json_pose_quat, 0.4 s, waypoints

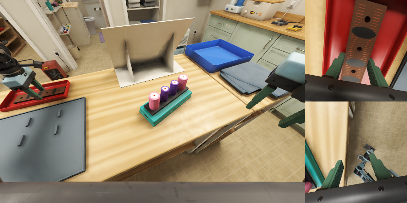R 350 -279 177, 0 0 -100, -75 -66 -1, 58. L 569 562 16, 0 0 -100, -94 -33 0, 49. Base. Head 0 51. Camera 215 0 385, 63 0 -77, 0 -100 0
{"right": {"position": [0.350, -0.279, 0.177], "rotation": [0.003, -0.912, 0.411, -0.001], "gripper": 0.058}, "left": {"position": [0.569, 0.562, 0.016], "rotation": [0.000, -0.817, 0.577, 0.000], "gripper": 0.049}, "base": [0.000, 0.000, 0.000], "head": [0.000, 0.885]}

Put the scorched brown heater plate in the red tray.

{"left": {"position": [0.569, 0.562, 0.015], "gripper": 0.062}}
